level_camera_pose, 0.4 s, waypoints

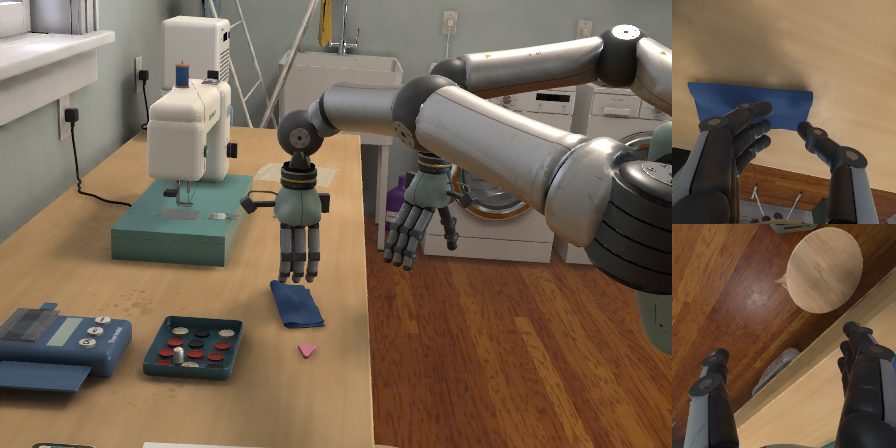R 193 482 1387, 0 100 0, -72 0 -69, 126, tips 0 -75 145, 23 74 147, 0 74 147, -23 74 147. L -38 504 1314, 1 100 1, -21 -1 98, 29, tips 0 24 145, 23 -22 146, 0 -22 147, -23 -22 147. Camera 556, 2 30 95, 100 -7 0
R548620597500600500428500431126t500500500i500500500m500500500r500500500 L491626578501600501479499598029t500500500i500500500m500500500r500500500

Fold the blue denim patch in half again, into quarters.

L490634578501600501479500598030m500499500
